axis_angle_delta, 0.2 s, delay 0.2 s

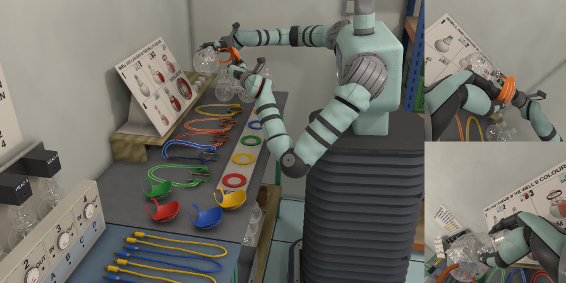R 568 -144 1150, 0 99 -12, 100 0 0, 32, tips 12 14 104, 20 58 105, 5 59 105. L 440 -69 1141, -6 -99 12, -100 6 -1, 0, tips 13 -35 103, 21 -43 105, 6 -43 104. Base. Camera 270 1400 1596, 17 -87 -47, -98 -17 -5

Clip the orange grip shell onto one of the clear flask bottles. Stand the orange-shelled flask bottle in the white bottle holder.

right position: 0.0 0.0 0.0; gripper: 1.7; thumb: 0.1 1.8 -0.4; index: -0.1 -0.8 -0.2; middle: 0.0 -1.0 -0.4
left position: 0.8 -0.3 -0.1; rotation: 0.96 0.29 -0.02 1.0; thumb: 0.4 -2.1 -1.0; index: -0.4 1.1 -0.5; middle: -0.2 0.9 -0.5
base: 0.0 0.0 0.0
